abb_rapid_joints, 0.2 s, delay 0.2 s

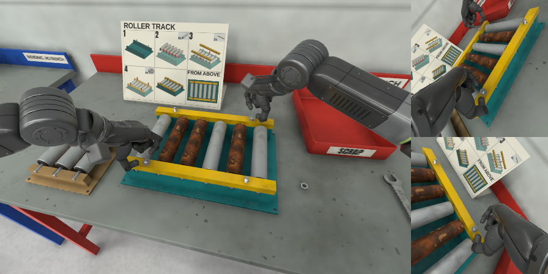R joints 96 21 -76 79 67 -69 29, 634 -22 91, 0 0 -100, 87 49 0, 17, tips 17 25 106, 17 70 107, 6 43 74, -10 40 66, -21 39 60. L joints 112 78 -97 132 80 -59 27, 422 241 80, 0 0 -100, -86 52 0, 17, tips 17 -25 106, 17 -70 107, 6 -44 74, -10 -40 66, -21 -39 60. Torso joints 181. Base. Camera 162 19 456, 69 16 -71, 20 -98 -3
T_ROB_R: MoveAbsJ [96.0,21.5,-76.3,79.4,66.7,-68.8,29.3], vmax, fine, tool0;
T_ROB_R: g_MoveTo 16.9;
T_ROB_R: Set_thumb [16.6,24.6,106.4];
T_ROB_R: Set_index [17.3,69.8,107.3];
T_ROB_R: Set_middle [6.4,43.3,74.3];
T_ROB_R: Set_ring [-10.0,40.0,65.8];
T_ROB_R: Set_little [-21.5,39.1,59.7];
T_ROB_L: MoveAbsJ [112.4,77.8,-96.8,131.9,79.8,-58.6,27.2], vmax, fine, tool0;
T_ROB_L: g_MoveTo 17.4;
T_ROB_L: Set_thumb [17.1,-24.5,106.3];
T_ROB_L: Set_index [17.0,-69.9,107.4];
T_ROB_L: Set_middle [6.4,-43.8,74.0];
T_ROB_L: Set_ring [-10.1,-40.1,65.8];
T_ROB_L: Set_little [-21.1,-38.9,59.5];
Set_torso [180.8];
Set_base [0.0,0.0,0.0];

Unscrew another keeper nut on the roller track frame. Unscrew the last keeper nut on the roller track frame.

T_ROB_R: MoveAbsJ [95.3,21.2,-77.8,78.9,66.3,-66.9,29.8], vmax, fine, tool0;
T_ROB_R: g_MoveTo 17.2;
T_ROB_R: Set_thumb [16.5,24.5,106.4];
T_ROB_R: Set_index [17.3,70.2,107.8];
T_ROB_R: Set_middle [5.7,43.4,74.2];
T_ROB_R: Set_ring [-10.1,40.3,65.6];
T_ROB_R: Set_little [-20.9,39.1,59.3];
T_ROB_L: MoveAbsJ [112.0,77.8,-97.0,131.8,79.6,-58.4,27.2], vmax, fine, tool0;
T_ROB_L: g_MoveTo 18.0;
T_ROB_L: Set_thumb [17.1,-24.4,106.3];
T_ROB_L: Set_index [16.9,-70.1,107.4];
T_ROB_L: Set_middle [6.4,-44.0,73.5];
T_ROB_L: Set_ring [-10.2,-40.1,66.0];
T_ROB_L: Set_little [-21.0,-39.6,58.6];
Set_torso [182.3];
